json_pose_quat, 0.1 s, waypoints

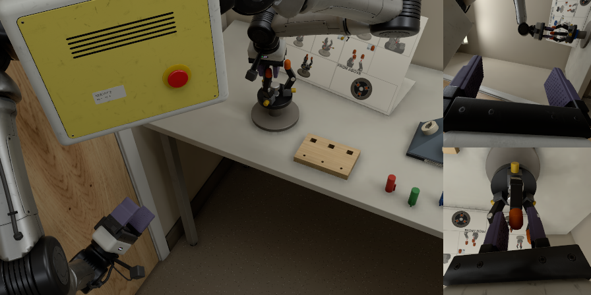R 315 -376 206, 18 -12 -98, 57 82 0, 31. L -28 69 208, 38 -84 37, 37 -23 -90, 94. Base. Camera -722 17 1100, 66 -15 -73, -31 -95 -9
{"right": {"position": [0.315, -0.376, 0.206], "rotation": [0.104, 0.295, 0.949, -0.033], "gripper": 0.031}, "left": {"position": [-0.028, 0.069, 0.208], "rotation": [0.273, -0.050, 0.557, -0.782], "gripper": 0.094}, "base": [0.000, 0.000, 0.000]}

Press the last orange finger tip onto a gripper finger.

{"right": {"position": [0.312, -0.374, 0.225], "gripper": 0.071}}
